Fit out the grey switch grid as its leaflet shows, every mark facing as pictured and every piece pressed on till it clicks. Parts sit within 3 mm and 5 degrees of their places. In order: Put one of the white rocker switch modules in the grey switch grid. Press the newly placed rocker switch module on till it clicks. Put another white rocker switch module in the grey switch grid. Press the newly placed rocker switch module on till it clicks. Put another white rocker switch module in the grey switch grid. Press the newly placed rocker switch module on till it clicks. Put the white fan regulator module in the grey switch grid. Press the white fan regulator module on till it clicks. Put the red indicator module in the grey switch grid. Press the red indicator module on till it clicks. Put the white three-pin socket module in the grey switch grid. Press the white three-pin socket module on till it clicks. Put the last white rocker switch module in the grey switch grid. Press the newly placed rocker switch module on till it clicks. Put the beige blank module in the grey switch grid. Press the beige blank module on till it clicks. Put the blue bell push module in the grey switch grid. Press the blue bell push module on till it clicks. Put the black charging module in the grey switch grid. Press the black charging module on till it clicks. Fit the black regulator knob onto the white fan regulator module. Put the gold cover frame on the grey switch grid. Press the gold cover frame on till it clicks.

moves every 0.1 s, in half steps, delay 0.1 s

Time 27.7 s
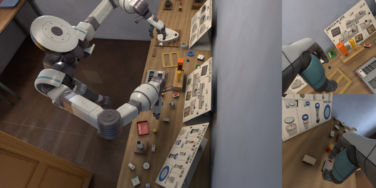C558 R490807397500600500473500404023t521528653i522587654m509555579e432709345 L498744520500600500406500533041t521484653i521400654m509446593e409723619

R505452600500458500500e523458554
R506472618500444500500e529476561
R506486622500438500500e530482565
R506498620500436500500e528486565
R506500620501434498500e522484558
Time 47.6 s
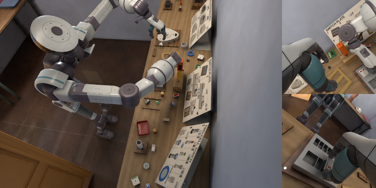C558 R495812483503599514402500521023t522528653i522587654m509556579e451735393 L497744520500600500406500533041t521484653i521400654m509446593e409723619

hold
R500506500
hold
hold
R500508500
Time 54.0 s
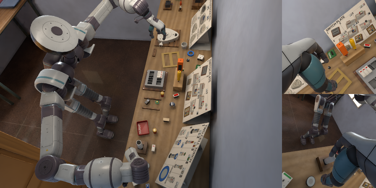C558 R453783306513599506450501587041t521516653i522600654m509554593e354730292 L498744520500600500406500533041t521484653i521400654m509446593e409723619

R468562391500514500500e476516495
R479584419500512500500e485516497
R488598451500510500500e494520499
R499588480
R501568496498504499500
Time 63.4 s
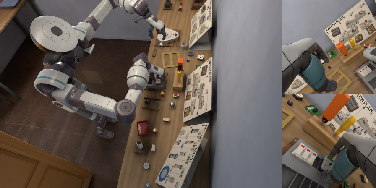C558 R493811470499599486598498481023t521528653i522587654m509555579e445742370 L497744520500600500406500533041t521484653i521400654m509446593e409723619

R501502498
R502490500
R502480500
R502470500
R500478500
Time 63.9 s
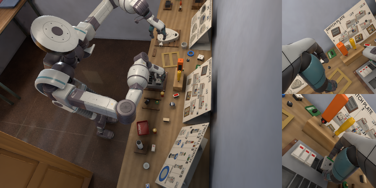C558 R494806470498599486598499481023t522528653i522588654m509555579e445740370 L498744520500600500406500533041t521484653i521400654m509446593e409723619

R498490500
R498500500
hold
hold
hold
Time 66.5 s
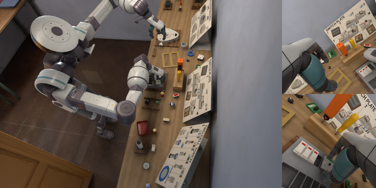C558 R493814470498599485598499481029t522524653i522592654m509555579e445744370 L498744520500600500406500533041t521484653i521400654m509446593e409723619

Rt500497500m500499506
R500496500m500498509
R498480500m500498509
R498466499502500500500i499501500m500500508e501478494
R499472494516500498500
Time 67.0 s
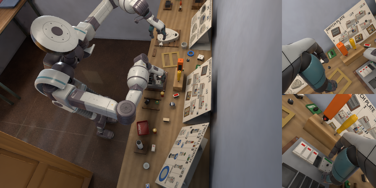C558 R493809470499599487598499481031t522522653i522594654m509553590e445742370 L498744520500600500406500533041t521484653i521400654m509446593e409723619

R498488490528500497500m500501504
R497500488522500499500
hold
R500500502502500500500
Rt500502500i500499500
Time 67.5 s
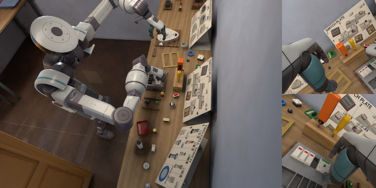C558 R492808469500600500598500481032t522522653i521594654m509554593e441745361 L498744520500600500406500533041t521484653i521400654m509446593e409723619

Rt500505500i501496500
Rt500509500i501493500
Rt500511500i501490501
Rt500510500i501490501
Rt500510500i501490500
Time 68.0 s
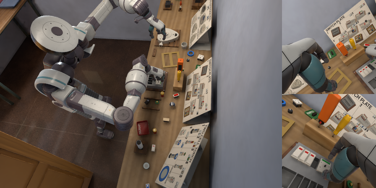C558 R492808469500600500598500481014t522534653i523583655m509554593e441745361 L497744520500600500406500533041t521484653i521400654m509446593e409723619

Rt500509500i501494500
Rt500502500i501494500
Rt499503500i500495500
Rt500501499i500497499
Rt500510497i501491497m500500497
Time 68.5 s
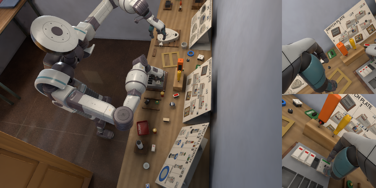C558 R492808469500600500598500481003t522541653i524575654m509554593e441745361 L497744520500600500406500533041t521484653i521400654m509446593e409723619

Rt500501500i500499500m499500500
Rt500502500i500497500
Rt501507498i501492498m500500498
R500502500t500498501i500502501m500500501
R500508498
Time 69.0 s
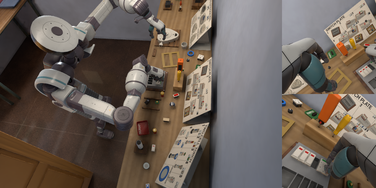C558 R492809469500600500598500481000t522546652i525570654m508554591e441745361 L497744520500600500406500533041t521484653i521400654m509446593e409723619

R500516498i499507502
R500520498
R500520498
R500518498e498504499
R498520500e500502500
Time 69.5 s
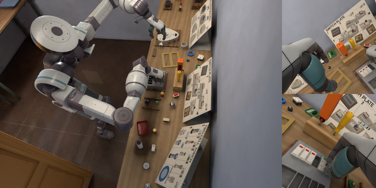C558 R492812469501600500598499481002t521541653i524573655m508554593e440747361 L497744520500600500406500533041t521484653i521400654m509446593e409723619

R498522500
Rt500501500i499502501
hold
hold
R500502502t500502500i499503501
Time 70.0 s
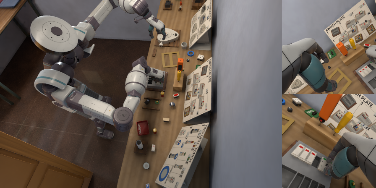C558 R492812469501600500598499481002t521541654i524573655m508554593e441746361 L497744520500600500406500533041t521484653i521400654m509446593e409723619

R504480501t500501499i499504500
R518452490500494502500t500496499i499508500
R534436471504486501500t500492500i499508500e486460458
R557452445508474500500t500489500i499509500e469468429
R579476426512462499500t500488500i499509499e455482414
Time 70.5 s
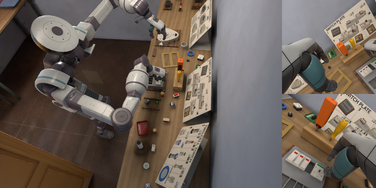C558 R499801464500600502600500491013t521535653i523583655m508554593e438740354 L497744520500600500406500533041t521484653i521400654m509446593e409723619

R592496412515456501500t500488500i499510499
R596504411515454503500t500488500i499511500
R590516419515460503500t500489500i499512500e463512447
R577524434513468501500t500492500e476514469
R551536457508480500500e487522487
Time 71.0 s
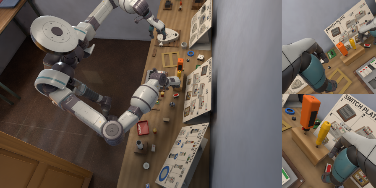C558 R523804442495599512596501530039t521517653i521599654m508554593e428741338 L498744520500600500406500533041t521484653i521400654m509446593e409723619

R528542479506490499500e493526498
R511532493
R503514497
hold
hold
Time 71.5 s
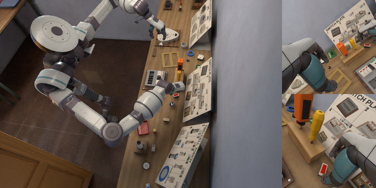C558 R526809440495599514595500532040t521516653i521600654m508554593e427745338 L498744520500600500406500533041t521484653i521400654m509446593e409723619

R500500500500498500500
hold
R500518502t500503500i500497500
R499548506t500505500m500500499
R498564507t501512499i501490499m500500497
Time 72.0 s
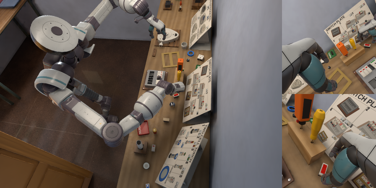C558 R526814441495599514594500533037t521519653i521598654m508554593e427747339 L497744520500600500406500533041t521484653i521400654m509446593e409723619

R499558504t500501500i500498500m500501500e499526506
R499534502t500504500i500495500m501500500
R498516500t500495501i499503501m500500502
R498502500
hold
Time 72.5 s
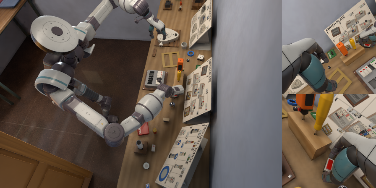C558 R525822441495599514594500533033t521521653i521595655m508554593e427751340 L497744520500600500406500533041t521484653i521400654m509446593e409723619

Rt500504500i501496500
Rt500509500i501491500
Rt500512500i501488500
Rt500504499i500496499
Rt500510498i501490498m500500497
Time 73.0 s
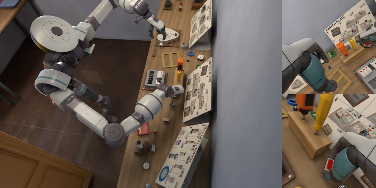C558 R525822441495599514594500533024t521527654i522589655m508554593e427751340 L498744520500600500406500533041t521484653i521400654m509446593e409723619

Rt502519495i503482495m500499496
Rt502524494i503478494
Rm500500496
R500492500t502523494i503477494m500500496
R500476500m500500496
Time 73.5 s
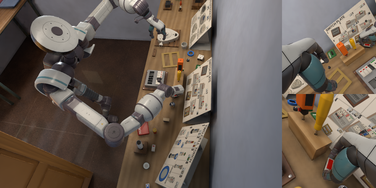C558 R525821441495599514594500533021t521529653i522588654m508554586e427751340 L498745520500600500406500533041t521484653i521400654m509446593e409723619

R500456500m500500496
R498442500
R498450500m500500496e501470494
R498474500
Rm500501497
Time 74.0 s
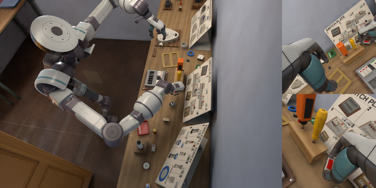C558 R525811442495599514594500533021t522529653i522588654m508554581e427745338 L497744520500600500406500533041t521484653i521400654m509446593e409723619

hold
hold
R493464512m500501498
R478432530500504500500
R452430559500520500500
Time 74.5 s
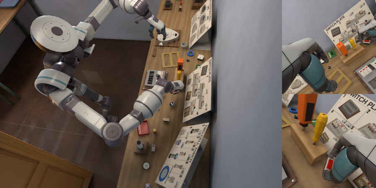C558 R522802446495599514595500530022t521529653i522588654m508556578e428743338 L498744520500600500406500533041t521484653i521400654m509446593e409723619

R426456586500536500500e523478529
R411478601498546500500e534492547
R408494604498548500500e543502568
R412510597498546500500e546514582
R426516586498538500500e543518584
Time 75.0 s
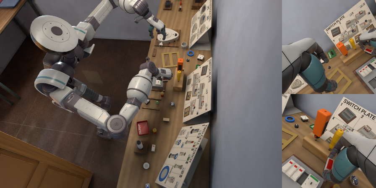C558 R502798469501599516600500494022t521529653i522588654m508556578e436742352 L497744520500600500406500533041t521484653i521400654m509446593e409723619

R445532562498526500500e531524569
R465540541498514500500e520524549
R484534518
R498520507
hold
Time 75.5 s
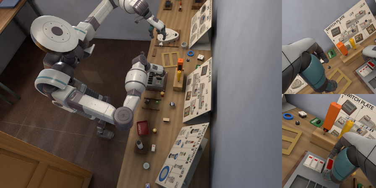C558 R494805478503599515598500481022t521529653i522588654m508556578e441747362 L498744520500600500406500533041t521484653i521400654m509446593e409723619

hold
R498500500
hold
R500502500
R503508497500502500500
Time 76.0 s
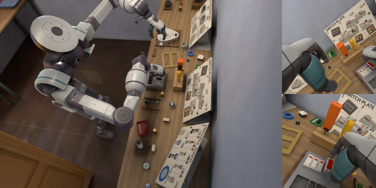C558 R494806478503599515598500481022t521529653i522588654m508556578e441747362 L497744520500600500406500533041t521484653i521400654m509446593e409723619

R505516497
R506516499500502500500
R504514499
R500512500
R500514498
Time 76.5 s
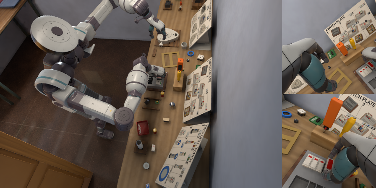C558 R495810478503599515598500480022t521529653i522588654m508556578e440750362 L498745520500600500406500533041t521484653i521400654m509446593e409723619

R502514500
R502514500
R500514500e500500500
R501516498
hold
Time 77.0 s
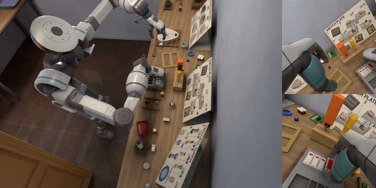C558 R495813478503599515598500480023t522528653i522587654m508556578e440751362 L497744520500600500406500533041t521484653i521400654m509446593e409723619

R501508498
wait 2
R501508498
R501512498t501518496i502483496
R501512498t501506499i501494499
Rt500499500i500501500
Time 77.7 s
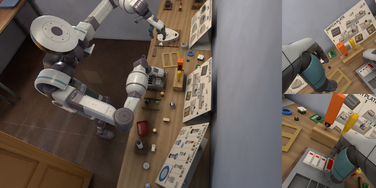C558 R495814478503599515598500480023t522528653i522587654m508556578e440752362 L497744520500600500406500533041t521484653i521400654m509446593e409723619

hold
Ri500501500
Rt499500500i500501500
Rt499497500i499503500
Rt499495500i499505500m500499504
Rt498494500m500499507
